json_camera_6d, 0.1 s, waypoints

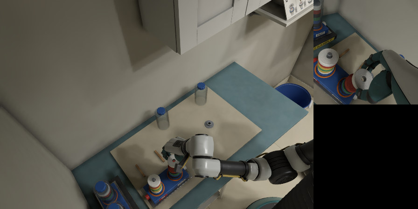R 68 223 975, 5 65 75, -76 -46 46, 44, tips 14 15 124, 24 74 125, 7 73 125, -10 42 56, -22 42 51. Base. Camera 1965, -12 -59 -80
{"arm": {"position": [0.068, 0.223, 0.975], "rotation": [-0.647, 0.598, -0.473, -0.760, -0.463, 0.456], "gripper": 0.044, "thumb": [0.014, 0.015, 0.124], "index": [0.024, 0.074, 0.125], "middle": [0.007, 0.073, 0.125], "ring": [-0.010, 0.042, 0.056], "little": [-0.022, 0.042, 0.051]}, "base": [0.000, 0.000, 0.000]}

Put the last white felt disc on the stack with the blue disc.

{"arm": {"position": [0.066, 0.225, 0.974], "rotation": [-0.645, 0.595, -0.480, -0.763, -0.462, 0.452], "gripper": 0.029, "thumb": [0.016, 0.030, 0.122], "index": [0.023, 0.067, 0.124], "middle": [0.006, 0.067, 0.123], "ring": [-0.011, 0.042, 0.056], "little": [-0.021, 0.041, 0.052]}, "base": [0.000, 0.000, 0.000]}
